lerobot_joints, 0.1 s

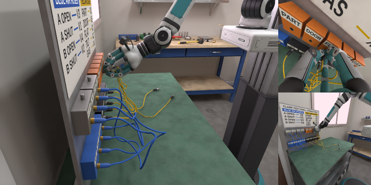R joints -30 51 93 42 -30 82, 770 309 276, 87 11 -49, -3 -96 -27, 8, tips 0 -10 147, 10 -3 146, 6 9 146, -8 12 147, -14 -4 146. Torso joints 889. Base. Camera 637 1001 520, 1 -90 -45, -100 -1 1
{"j1.pos": -29.5, "j2.pos": 51.4, "j3.pos": 93.1, "j4.pos": 41.5, "j5.pos": -29.9, "j6.pos": 82.2, "grip.pos": 5, "thumb_x.pos": 0.0, "thumb_y.pos": -10.0, "thumb_z.pos": 146.6, "index_x.pos": 10.3, "index_y.pos": -2.8, "index_z.pos": 145.6, "middle_x.pos": 6.0, "middle_y.pos": 9.1, "middle_z.pos": 146.4, "ring_x.pos": -8.0, "ring_y.pos": 12.3, "ring_z.pos": 146.9, "little_x.pos": -13.6, "little_y.pos": -4.4, "little_z.pos": 146.1, "t1.pos": 889.0, "forward.pos": 0.0, "left.pos": 0.0, "turn_left.pos": 0.0}

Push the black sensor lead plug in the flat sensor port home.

{"j1.pos": -29.4, "j2.pos": 51.3, "j3.pos": 92.9, "j4.pos": 42.5, "j5.pos": -29.2, "j6.pos": 81.3, "grip.pos": 18, "thumb_x.pos": 0.0, "thumb_y.pos": 17.8, "thumb_z.pos": 125.8, "index_x.pos": -22.4, "index_y.pos": 7.1, "index_z.pos": 115.9, "middle_x.pos": -14.7, "middle_y.pos": -20.9, "middle_z.pos": 115.6, "ring_x.pos": 13.8, "ring_y.pos": -18.7, "ring_z.pos": 116.0, "little_x.pos": 21.1, "little_y.pos": 6.4, "little_z.pos": 117.3, "t1.pos": 888.9, "forward.pos": 0.0, "left.pos": 0.0, "turn_left.pos": 0.0}
